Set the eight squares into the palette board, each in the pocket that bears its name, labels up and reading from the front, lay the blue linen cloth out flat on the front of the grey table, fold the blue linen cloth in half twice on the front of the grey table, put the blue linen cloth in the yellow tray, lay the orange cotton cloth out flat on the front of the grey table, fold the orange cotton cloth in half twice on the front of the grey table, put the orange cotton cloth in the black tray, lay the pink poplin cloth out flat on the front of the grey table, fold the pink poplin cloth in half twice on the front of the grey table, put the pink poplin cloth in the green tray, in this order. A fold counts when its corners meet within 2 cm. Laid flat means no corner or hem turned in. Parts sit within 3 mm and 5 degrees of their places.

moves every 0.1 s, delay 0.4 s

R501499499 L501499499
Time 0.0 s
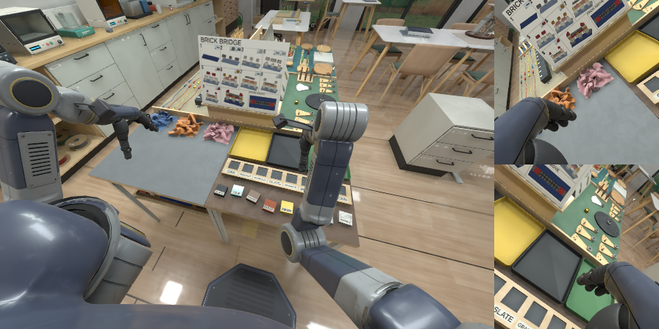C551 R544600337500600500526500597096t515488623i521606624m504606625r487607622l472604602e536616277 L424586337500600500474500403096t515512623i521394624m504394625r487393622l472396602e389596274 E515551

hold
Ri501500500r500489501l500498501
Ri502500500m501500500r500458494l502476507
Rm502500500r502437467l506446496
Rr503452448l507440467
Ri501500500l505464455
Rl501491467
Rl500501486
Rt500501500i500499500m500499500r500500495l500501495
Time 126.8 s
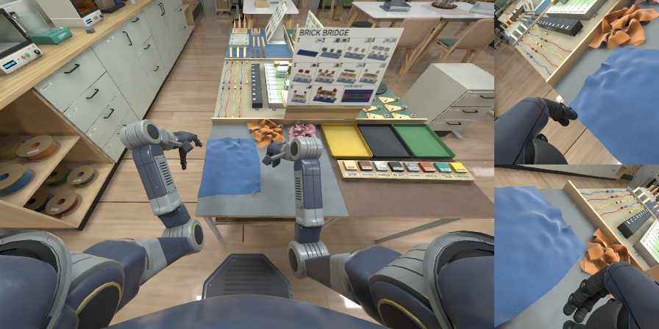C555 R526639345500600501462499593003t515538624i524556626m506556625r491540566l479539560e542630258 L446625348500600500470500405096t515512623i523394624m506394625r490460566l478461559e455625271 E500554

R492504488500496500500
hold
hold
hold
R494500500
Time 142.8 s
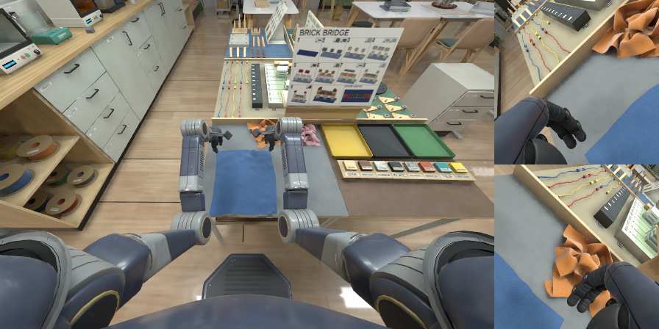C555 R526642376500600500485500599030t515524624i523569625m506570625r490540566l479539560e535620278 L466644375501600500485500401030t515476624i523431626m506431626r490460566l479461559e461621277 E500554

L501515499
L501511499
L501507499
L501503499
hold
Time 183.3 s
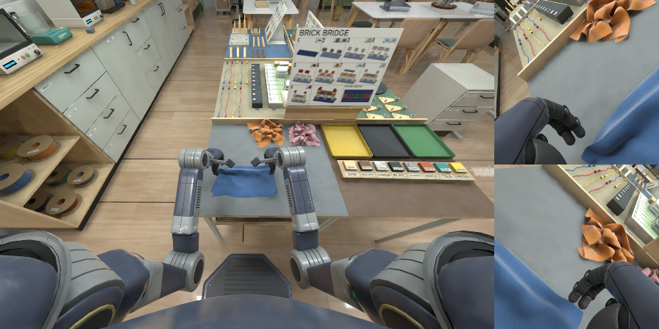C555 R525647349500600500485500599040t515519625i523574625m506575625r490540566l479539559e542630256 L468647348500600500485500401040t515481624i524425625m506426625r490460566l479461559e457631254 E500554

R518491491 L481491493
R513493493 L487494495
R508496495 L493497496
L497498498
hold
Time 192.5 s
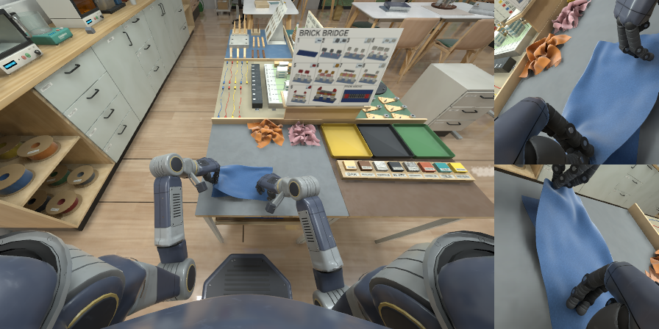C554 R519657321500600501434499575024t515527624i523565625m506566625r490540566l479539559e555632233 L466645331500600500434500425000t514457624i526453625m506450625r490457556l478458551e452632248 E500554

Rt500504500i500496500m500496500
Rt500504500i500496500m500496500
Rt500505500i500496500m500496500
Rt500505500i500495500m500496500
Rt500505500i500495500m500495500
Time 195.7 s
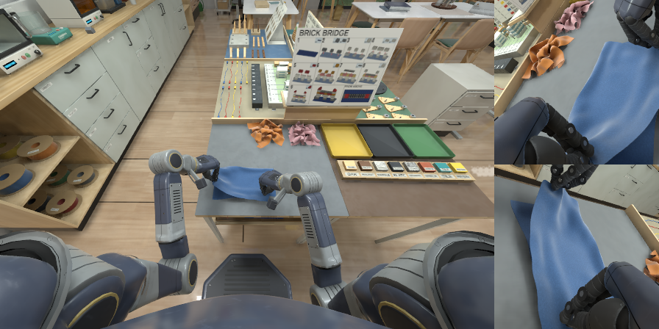C555 R520652323500600500434500575000t515547624i525545624m507547625r490543556l478542551e553632235 L466643334500600500434500425000t514457624i526453625m506450625r490457556l478458551e453632251 E500554

R502484517r500498505l501498504 L502491511
R503485519r500498507l501498506e486495526 L500492511
R502487520t500499500i499500500m500501500r500499506l500499505 L500493512
R501489520t502510496i498495497m500495497r500500502l500500502 L501492513
R502490520t502512495i498494497r500500499l500501499 L501492513
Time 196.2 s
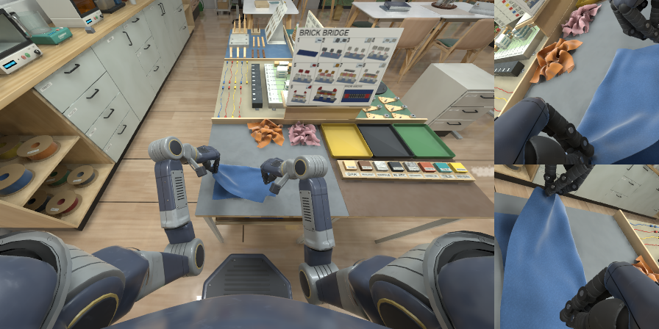C555 R521642330500600500434500575000t515547624i525549625m506548625r490542558l479541552e548632247 L466637340500600500434500425000t514457624i526453625m506450625r490457556l478458551e457629260 E500554

R502489520t503515494i498493497m499494497r500500497l500500498 L501492513
R502489520t503518491i497491496m499492495l500500498 L500492513
R502488520t503517492r500500497l500501498 L500492513
R503488519t503516493m500493496l501501498 L500492512
R503488519t503517492m499492495r500501498l500501498 L500492512
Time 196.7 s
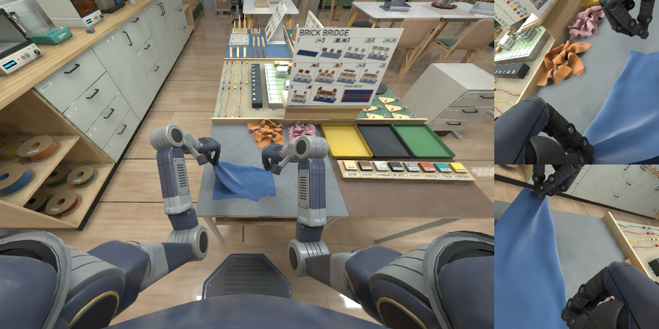C555 R522636341500600500434500575000t514547623i524549625m506548624r490541563l479540557e542629260 L467633347500600500434500425000t514457624i526453625m506450625r490457556l478458551e459626268 E500554

R502489517t503515493i497493497m499492496r500501498 L500493512
R501490515t503517492i497492496l500500499 L500494510
R501493511t504520490i497490496m501491495r500501499l500500499 L501495507
R501496507t504518491i497491496m501492495r500501499 L501497504
R500498503t504516493i497492497m501492496
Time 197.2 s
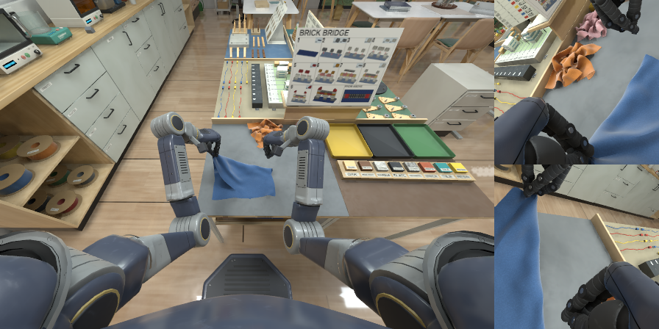C555 R524630353500600500434500575000t514549622i524548624m504548624r490541559l478541553e539624272 L467629354500600500434500425000t514457624i526453625m506450625r490457556l478458551e460622276 E500554

Rt502512495i498495497m500494497 L500499499
Rt501506498i499497498m498496498r500500501l501500501
Rt501504499i499498499m498497499r500499502
Rt502512495i498494498m499494497l501499501
Rt503512494i498493497m500494496l500500501
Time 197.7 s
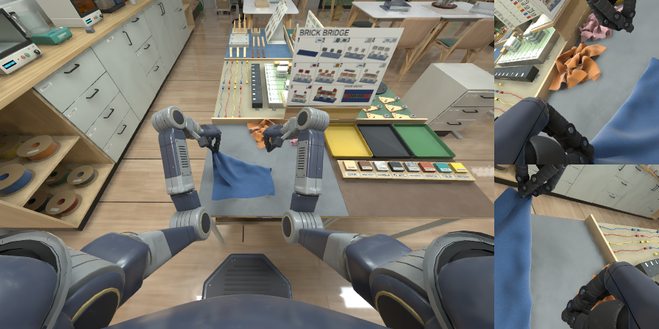C555 R524627357500600500434500575000t515549623i523548625m508549625r490543557l478541552e538621278 L467628357500600500434500425000t514457624i526453625m506450625r490457556l478458551e460620279 E500554

Rt502508496i498495498m500495497
Rt502509496i498495498
Rt502514494i497493497m499492496
Rt503514493r500500499l500500499
Rt503513494m500493496
Rm500493496
Rt503514494
R502500498t502505497i499499499m499499498r500500501l501500501 L501501496
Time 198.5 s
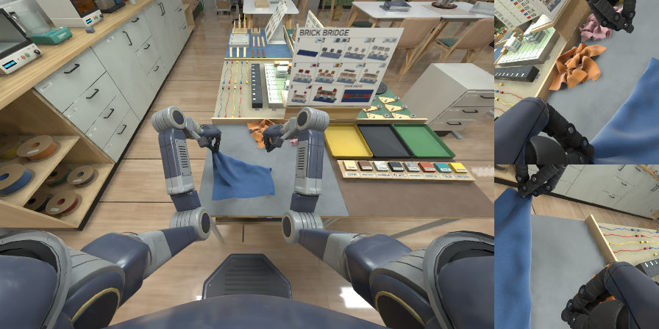C555 R524627357500600500434500575000t514549622i523548625m506548624r490542559l478541554e538621278 L467628357500600500434500425000t514457624i526453625m506450625r490457556l478458551e460620279 E500554

R504501496500501500500t501488501i502511501m500511501r500500502l500500503 L503504493
R506502493t502480502i502518501m501519502r500499506l500500504 L504507487
R507503492500501500500t501477503i501517501m500517502 L505510483
R508504492500502500500t500483502i499511500m500511501r500499505 L505511481
R509504491500502500500m500504500l501498503 L505511480
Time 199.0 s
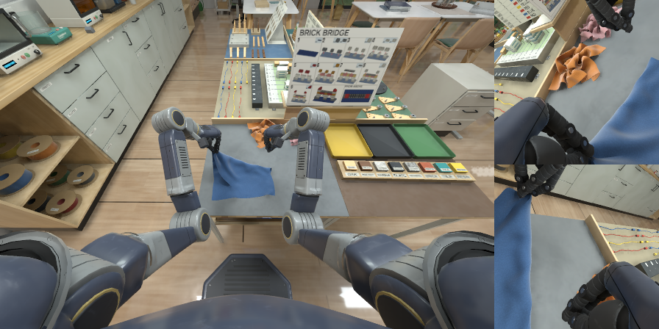C555 R524628357500600500434500576000t514549622i523550625m506550624r490542559l479541554e538621278 L467628357500600500434500425000t514457624i526453625m506450625r490457556l478458551e460621279 E500554

R509504491500502500500r500500501 L505511480
R509504491500502500500i500501500l500499501 L504512481
R509504491500502500500 L504512481
R509504491500502500500 L504512481
R510504491500502500500 L503513482
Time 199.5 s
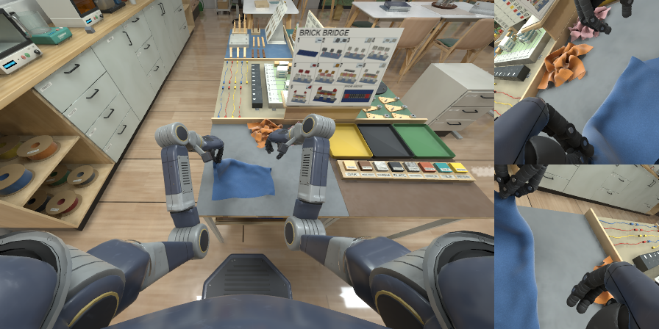C555 R529630353500600500437500577028t515525624i524569625m506569626r490540566l479539559e540623274 L470634347500600500434500425000t514457624i526453625m506450625r490457556l478458551e459626269 E500554

R510504491500502500500l500500501 L501514482
R509504492500502500500 L500514482
R509503492 L499514482
R509503492500502500500 L499514483
R509503492500502500500 L500513484
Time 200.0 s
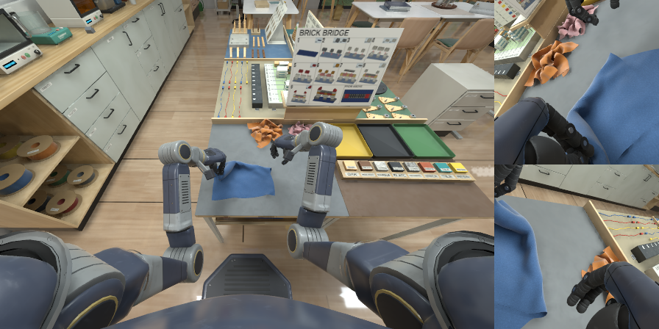C555 R534632348500600500440500580030t515525625i524569625m506569626r490540566l479539559e542626269 L472641338500600500434500425000t514457624i526453625m506450625r490457556l478458551e456630257 E500554

R509502492500502500500 L500512485
R508502492 L499511486
R505502494500501500500 L499508489
R503501497 L500505493
L501503497
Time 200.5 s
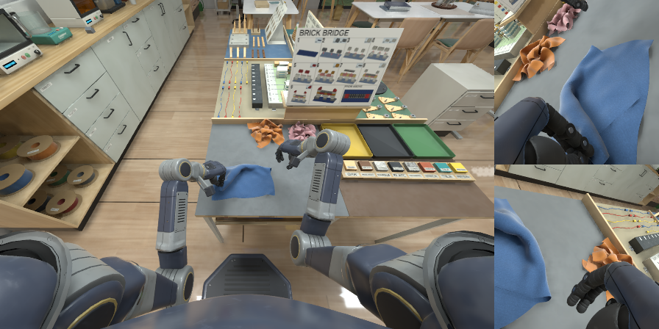C555 R539634345500600500443500582030t515525625i524569625m506569626r490540566l478539560e544628265 L471649329500600500434500425000t514457624i526453625m506450625r490457556l478458551e451632244 E500554

R500500499
hold
hold
hold
R496500497500501500500t500501500i500499500m500499500 L499497501
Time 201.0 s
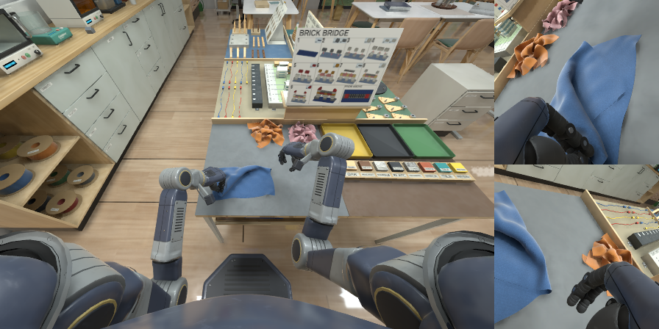C555 R541635343500600500444500583030t515525625i524569625m506569626r490540566l478539560e544629263 L471652325500600500434500425000t514457624i526453625m506450625r490457556l478458551e448633238 E500554

R492500495500503500500 L499495503
R486501493500505500500i500499500 L498492506
R480501491500507500500 L497490509
R477502489500507500500 L496489511
R477502488500508500500 L496488512
R477502488500508500500 L497488512
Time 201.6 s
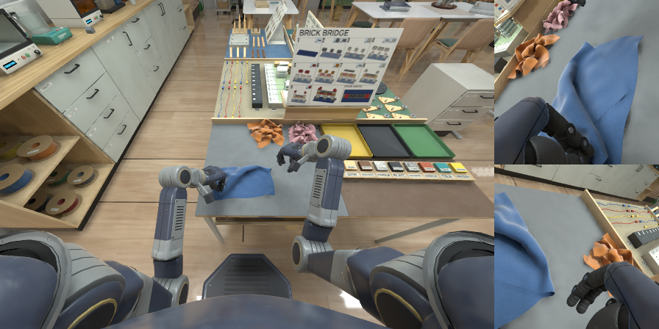C555 R538636341500600500446500584028t515525625i524568625m506568626r490540566l478539560e544629261 L471651326500600500434500425000t514457624i526453625m506450625r490457556l478458551e449633239 E500554

R478502488501508500500 L499488511
R478502488501508500500 L498487511
R478502488500508500500 L497487512
R476503488500507500500 L497489512
R475505489500507500500 L497490511e509495518
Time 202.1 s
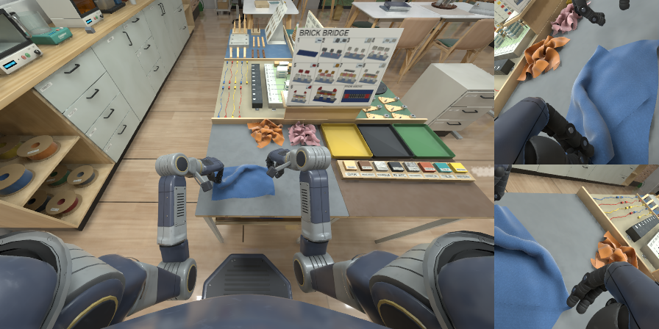C555 R526637336500600500459500591028t515526625i524568625m506568625r490540566l478539560e545631253 L469645333500600500434500425000t514457624i526453625m506450625r490457556l478458551e453632248 E500554

R476507492500507500500 L497490512
R477509494500506500500 L498490513
R477510494500505501500 L498490513
R477511495500505501500 L499490513
R479510495500505500500 L500490511
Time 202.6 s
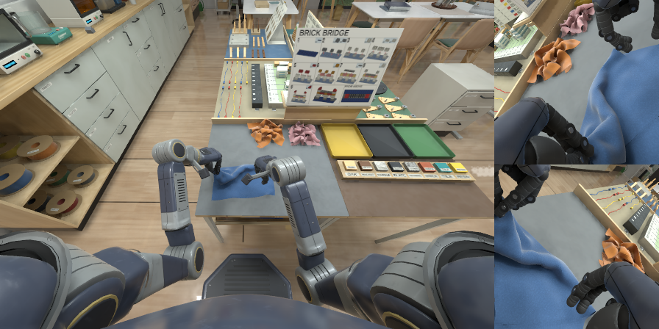C555 R513639330500600501473499596028t515526625i524568625m506568625r490540566l478539560e546632247 L468639340500600500434500425000t514457624i526453625m506450625r490457556l478458551e457630258 E500554

R482508496500504500500 L500491509
R488506498500503500500 L500494506
R492503498500502500500 L500496504
R496501498
R499500499
